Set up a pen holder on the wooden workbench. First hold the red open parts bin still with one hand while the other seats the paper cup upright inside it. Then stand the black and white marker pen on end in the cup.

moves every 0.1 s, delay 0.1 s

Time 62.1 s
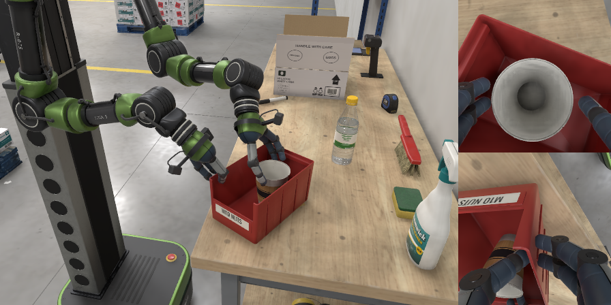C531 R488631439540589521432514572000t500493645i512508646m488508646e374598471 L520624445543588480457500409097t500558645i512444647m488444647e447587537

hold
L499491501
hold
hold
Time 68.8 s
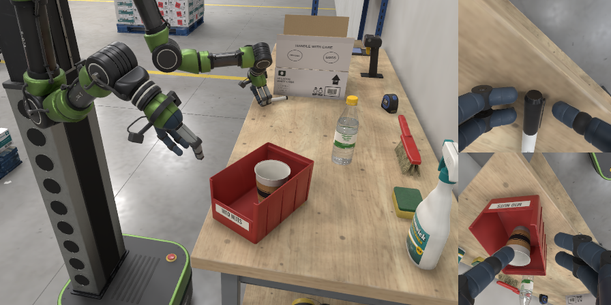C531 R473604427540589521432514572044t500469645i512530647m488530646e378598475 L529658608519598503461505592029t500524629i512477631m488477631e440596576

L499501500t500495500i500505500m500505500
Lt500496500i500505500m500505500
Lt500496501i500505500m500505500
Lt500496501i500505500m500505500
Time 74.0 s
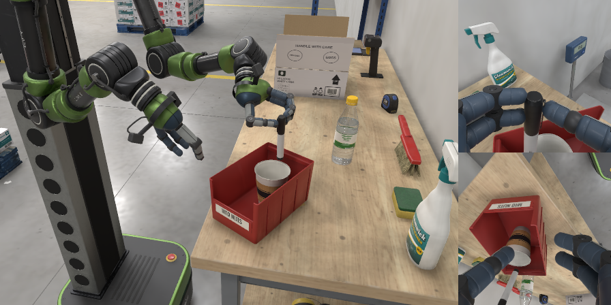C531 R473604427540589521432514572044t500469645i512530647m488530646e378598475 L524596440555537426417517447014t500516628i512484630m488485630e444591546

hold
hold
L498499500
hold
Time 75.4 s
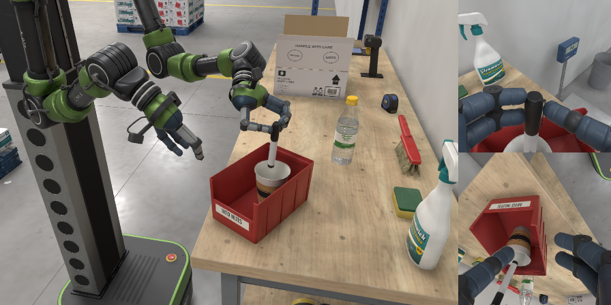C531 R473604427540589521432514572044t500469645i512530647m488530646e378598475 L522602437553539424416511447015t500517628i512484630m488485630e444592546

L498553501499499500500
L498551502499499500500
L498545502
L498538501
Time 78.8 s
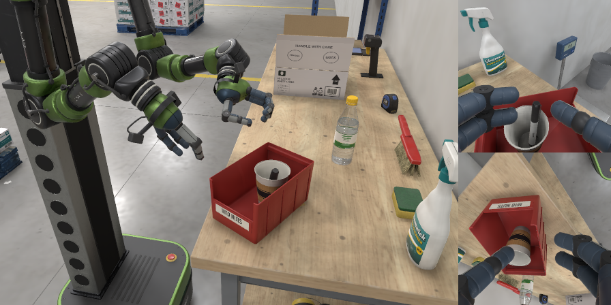C531 R473604427540589521432514572044t500469645i512530647m488530646e379598474 L512597451553538424416510446031t500524630i512477631m488476631e433597557

hold
hold
hold
hold
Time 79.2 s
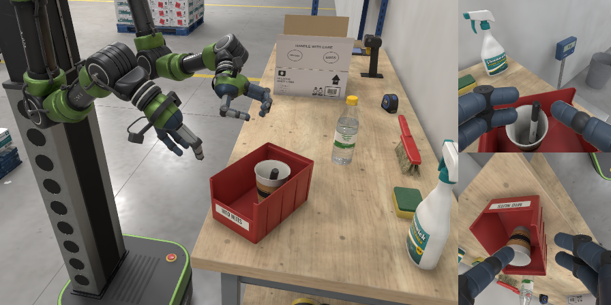C531 R473604427540589521432514572044t500469645i512530647m488530646e379598474 L511596452553538424416510446031t500524630i512477631m488476631e433597557

hold
hold
hold
hold
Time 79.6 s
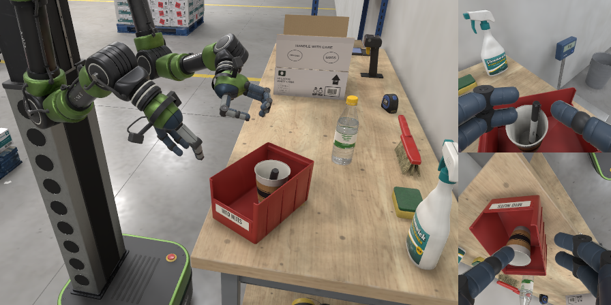C531 R473604427540589521432514572044t500469645i512530647m488530646e379598474 L511596452553538424416510446031t500524630i512477631m488476631e433597557

hold
hold
hold
hold
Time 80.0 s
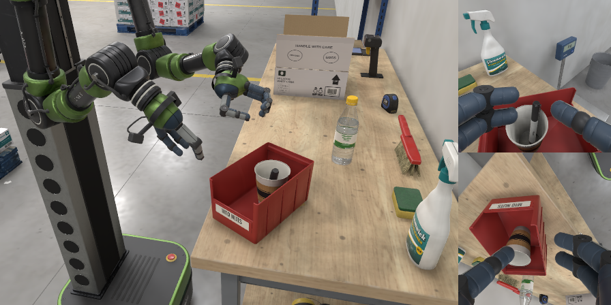C531 R473604427540589521432514572044t500469645i512530647m488530646e379598474 L511596452553538424416510446031t500524630i512477631m488476631e433597557

done
